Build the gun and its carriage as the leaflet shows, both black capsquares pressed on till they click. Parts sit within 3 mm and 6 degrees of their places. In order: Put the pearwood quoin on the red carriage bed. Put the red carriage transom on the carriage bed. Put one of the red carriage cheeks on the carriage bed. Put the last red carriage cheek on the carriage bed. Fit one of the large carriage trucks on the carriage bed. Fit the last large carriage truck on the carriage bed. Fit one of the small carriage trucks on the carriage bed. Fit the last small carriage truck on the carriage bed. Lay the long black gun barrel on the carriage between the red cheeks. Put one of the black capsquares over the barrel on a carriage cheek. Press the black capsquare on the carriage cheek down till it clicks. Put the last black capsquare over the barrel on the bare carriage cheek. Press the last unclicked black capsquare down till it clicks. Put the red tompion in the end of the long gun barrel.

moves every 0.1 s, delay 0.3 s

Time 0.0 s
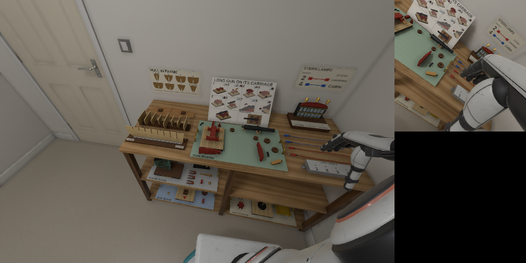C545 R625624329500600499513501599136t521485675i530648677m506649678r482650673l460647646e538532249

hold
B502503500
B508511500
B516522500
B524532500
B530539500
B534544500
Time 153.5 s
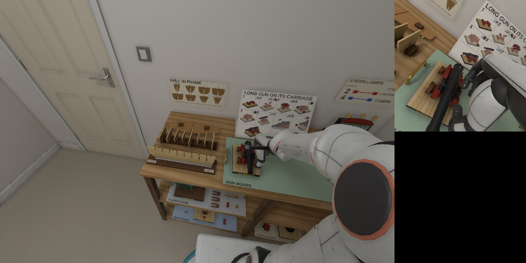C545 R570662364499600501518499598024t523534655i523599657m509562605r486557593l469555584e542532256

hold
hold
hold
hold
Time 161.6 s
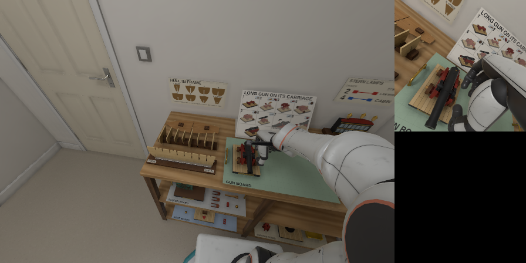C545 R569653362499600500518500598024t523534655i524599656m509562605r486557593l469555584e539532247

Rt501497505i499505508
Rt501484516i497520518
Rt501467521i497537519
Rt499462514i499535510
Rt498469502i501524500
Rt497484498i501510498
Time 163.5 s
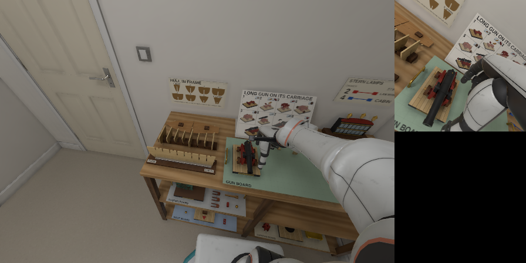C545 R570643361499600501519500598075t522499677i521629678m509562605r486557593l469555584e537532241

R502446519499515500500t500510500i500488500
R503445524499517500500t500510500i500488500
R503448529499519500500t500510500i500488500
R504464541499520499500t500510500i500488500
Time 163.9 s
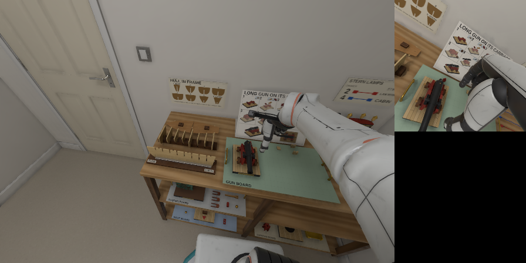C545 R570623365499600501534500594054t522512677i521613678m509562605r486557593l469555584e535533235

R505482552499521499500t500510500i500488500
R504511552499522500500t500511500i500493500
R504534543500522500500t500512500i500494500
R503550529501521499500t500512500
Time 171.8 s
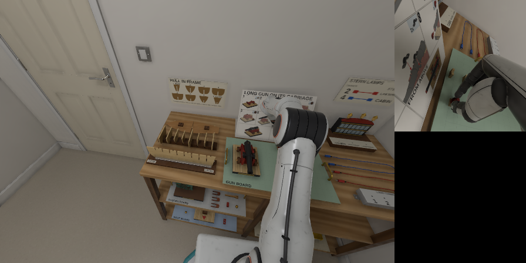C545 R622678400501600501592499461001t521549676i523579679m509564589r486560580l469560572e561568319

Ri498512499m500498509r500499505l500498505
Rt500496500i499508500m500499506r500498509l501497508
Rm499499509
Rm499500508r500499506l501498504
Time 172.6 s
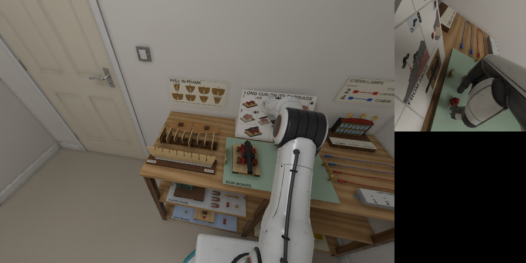C545 R622678400501600501592499461018t521539676i521595678m509562603r486557592l470555583e561568319

R494481497510515495500
R490486497512520493500
R488489497513523491500
R484495498513524489500
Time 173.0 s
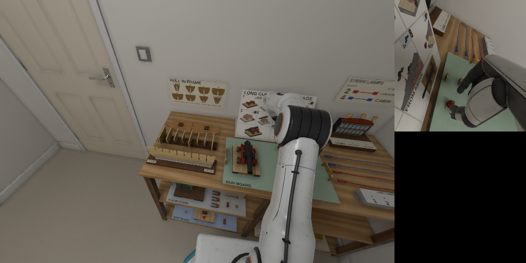C545 R622670400504600506589499454017t521539676i522594678m509561605r486557594l470556585e560565316

R483499499512523487500
R483504499510523487500
R484508500509524486500
R486513500508524485500
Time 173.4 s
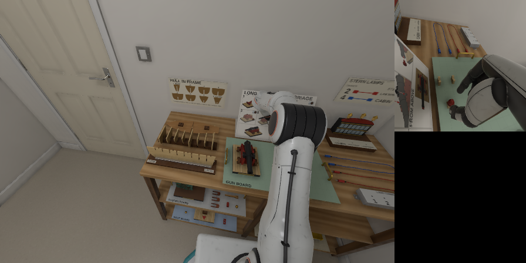C545 R617666400524595521568499427017t521539676i522594678m509561605r486557594l470556585e555563316

R489515501507523485500
R492517502505521486500
R495517503503519487500
R500516502502514490500
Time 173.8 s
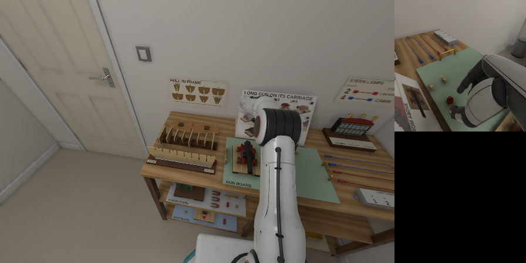C545 R612669401552583520537499407017t521539676i522594678m509561605r486557594l470556585e550571323

R505513501501507494500
R505506500501503497500
hold
hold
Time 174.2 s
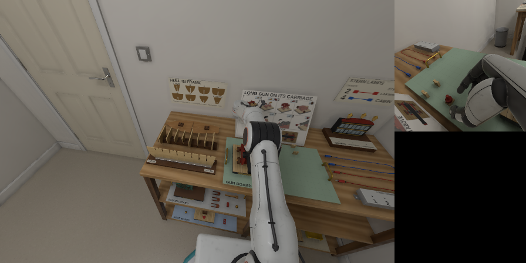C545 R612675401570571508513499401017t521539676i522594678m509561605r486557594l470556585e549591333

R500500499
hold
hold
R510504497
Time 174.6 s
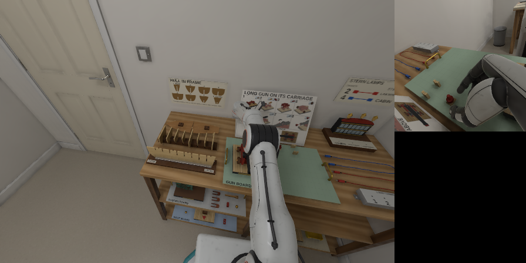C545 R612677401571570508511499401017t521539676i522594678m509561605r486557594l470556585e549594334

R519509495500499501500
R520512496
R514510498
R507507499500500500500
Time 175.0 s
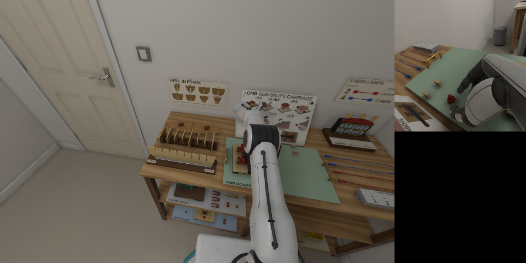C545 R615678401571570508512499401017t521539676i522594678m509561605r486557594l470556585e550595334

hold
hold
hold
Rt500500501
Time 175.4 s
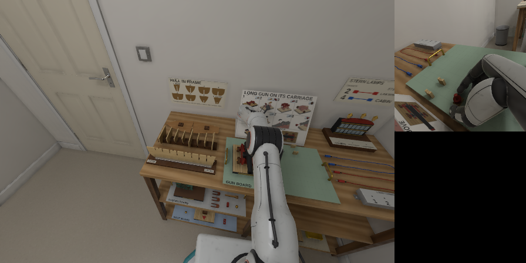C545 R620682400570571508512499401017t521539676i522594678m509561605r486557594l470556585e553597334

Rt500501501i500497500
Rt500504500i500495500
Rt499506500i500495500
Ri500494500
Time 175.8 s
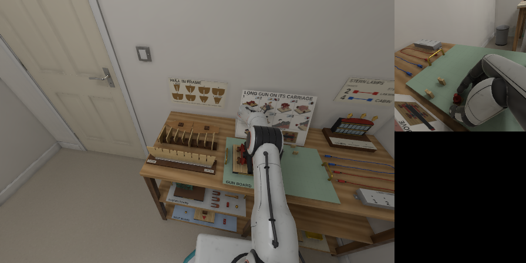C545 R620682400570571508512499401017t522540677i522594678m509561605r486557594l470556585e553597335

R501499499t499505500i500494500
Rt499506500i500494500
Rt499506500i500499500
Rt500503499i501496499
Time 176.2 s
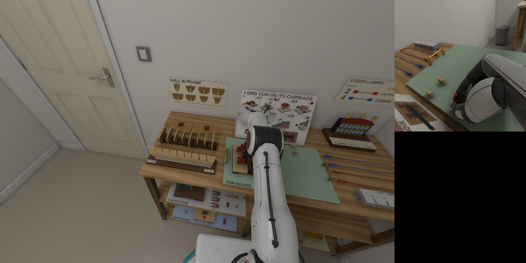C545 R620682400570571508512499401008t522545677i522587678m509562605r486557594l470556585e553597334

Rt500506497i502492497m500500497r500500497l500500498
Rt500508497i502489497m500499495r500500496l501500496
Rt500505498i501494498r500500496
R500498499i500496499m500500495r500500496l501501496
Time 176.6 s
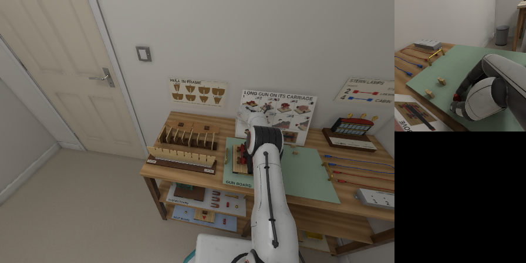C545 R620682400570571508512499401005t522547677i522586679m509562606r486557594l470556585e553597335

R500496499m500500495r500500496l500500496
R500493499t500505499m500500496r499501496l500501497
R500491499m500501497
R500489499
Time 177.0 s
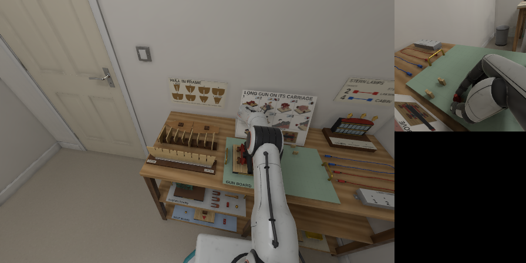C545 R620682400570571508512499401005t522547676i523585678m509562599r486557588l470556579e553597334

R500487499r500502499
R500487499
R500488499
R500493499
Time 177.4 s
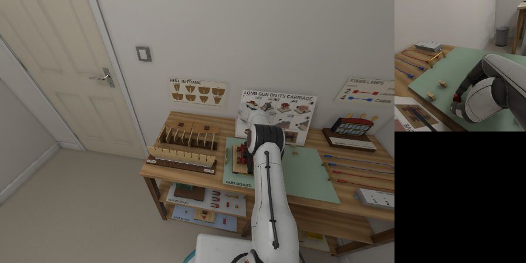C545 R620678400570571508512499401006t522547677i522585678m509563595r486558585l470557577e553595334

hold
hold
R498487496499498502500
R496474492499495505500
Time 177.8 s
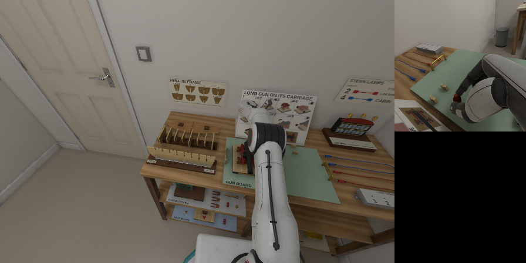C545 R620674400570571508512499401006t522547677i522585678m509563595r486559585l470557577e553592333

R492464488499492510500t501506498i501494498m500500499l500500499
R489461483497490514500t501507498i501493498m500500498r500501498l500501498
R484463478495487517500t501508498i501492498m500500496r499501497l500501497
R478471472493485519500t501509498i501492498m500501496r499501497
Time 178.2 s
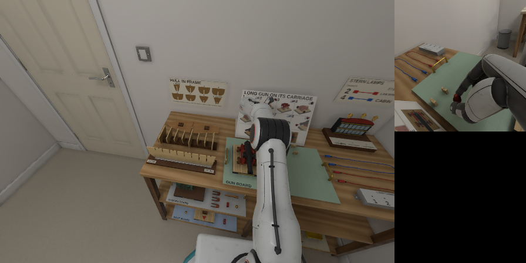C545 R619667398566575511518499402006t522547677i522585678m509563595r486559585l470557577e552585330

R474479467491483520500t501510497i501490497m500501497r500501497l500501498
R472489465489482522500m500501498
R471496464487481522500r500501498l500501499
R471498466485481521500m500500499
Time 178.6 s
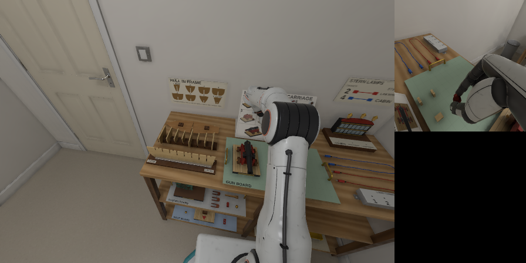C545 R609654389541590516539499408005t522547676i523584678m509564591r485560582l469558574e550561315

R470498467482480520500
R469500468481480519500
R469501469480481517500
R468501469479480516500
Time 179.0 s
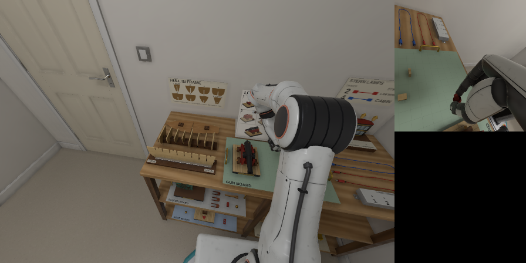C545 R594652373506600504565499424005t522547676i522584678m509564590r486561580l468560573e549548300

R466502468478480514500
R463502466476480512500
R461507465476480510500
R463517467478482508500
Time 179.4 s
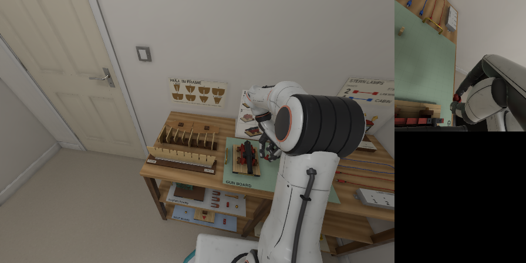C545 R579652358484595473585499448005t522547676i522584678m509564590r486561580l468560573e546545296

R468524473480484506500
R481525489485489504500
R492519501492494502500
R498510503497498501500
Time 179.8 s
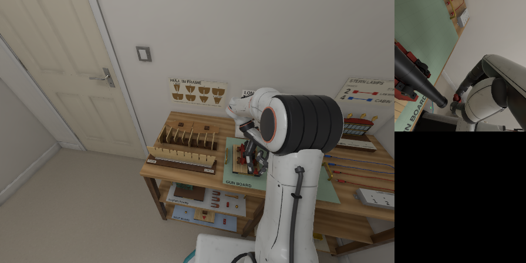C545 R563657342485578439597499475005t522547676i522584678m509564590r486561580l468560573e541546298

hold
Rt500508498i501492497
R501499500t500505499i501495498
Rt500504500i501496499m500499502r500499502l501499501
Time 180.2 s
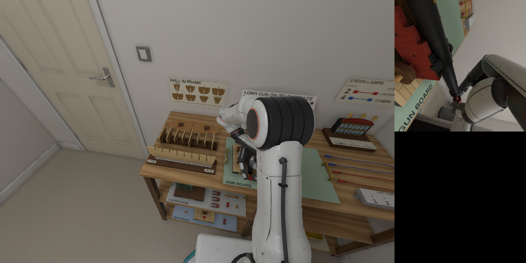C545 R559663340489570429599499484005t522547676i522584678m509564590r486561580l468560573e537551305

R501499502500500502500m500499503r500499503l501499502
R502498503500501503500t500505499m500499504r500499503l501499503
R503498503l501499502
R502499502501500502500
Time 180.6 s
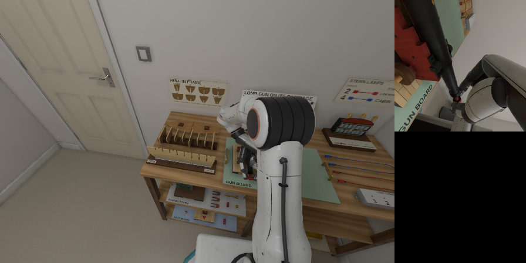C545 R559663341488570429599499483006t522546677i523585678m509563591r486560581l469559573e537551305

R502499502
R502499501
R502499501
hold
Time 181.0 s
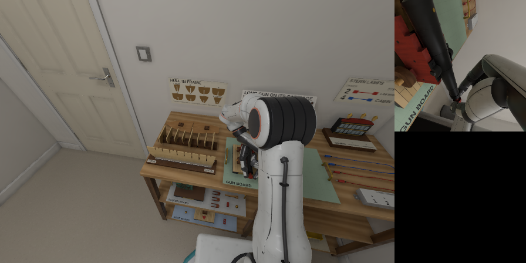C545 R560662343485570430598503483005t522547677i523585678m509563594r486560583l469558576e538551306

R500498500m500500501r500500501l501500501
R498498499
R498499499
R499500499
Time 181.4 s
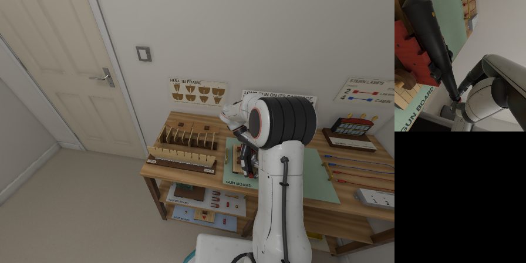C545 R561662343485570430598503483006t522547677i523585678m509563594r486559583l469558576e539552306

R500501499
R500501499
R501501499
R502500499
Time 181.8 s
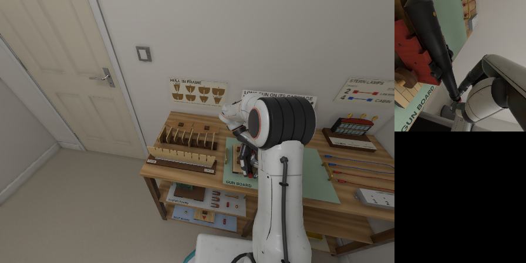C545 R560662343486570430598503483005t522547677i523585678m509563594r486560584l470558577e538552306

hold
R502499499
R501498500
R500498500
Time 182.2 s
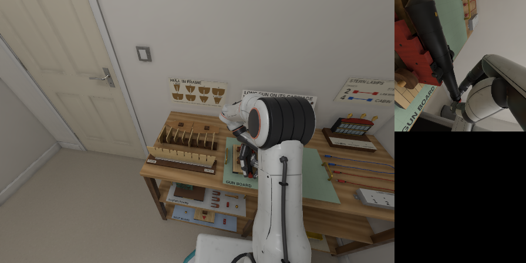C545 R560663343485570430598503483005t522547677i523585678m509563594r486560584l470558577e538552306

hold
hold
hold
hold
